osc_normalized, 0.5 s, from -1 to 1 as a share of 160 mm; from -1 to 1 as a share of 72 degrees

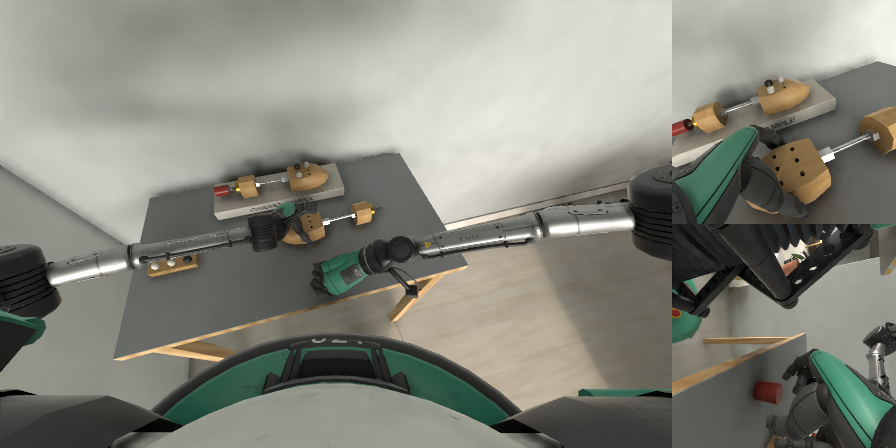R 302 28 843, 46 47 -75, -70 72 2, 35, tips 15 12 124, 15 81 125, 6 44 74, -10 40 66, -21 39 60. L 452 94 827, 11 -35 -93, -95 -31 0, 77, tips 15 1 126, 24 -90 126, 6 -91 125, -11 -43 56, -22 -42 51. Base. Head 0 54. Camera 87 0 1392, 55 0 -83, 0 -100 0

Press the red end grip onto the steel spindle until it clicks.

[0.000, 0.001, -0.085, 0.000, 0.000, 0.000, 0.29, 0.001, 0.017, -0.001, -0.001, -0.014, -0.001, 0.000, 0.000, 0.000, 0.000, 0.000, 0.000, 0.000, 0.000, 0.000, 0.000, 0.000, 0.000, 0.000, 0.000, 0.000, -0.29, 0.000, 0.000, 0.000, 0.000, 0.000, 0.000, 0.000, 0.000, 0.000, 0.000, 0.000, 0.000, 0.000, 0.000, 0.000, 0.000, 0.000, 0.000, 0.000, 0.000]
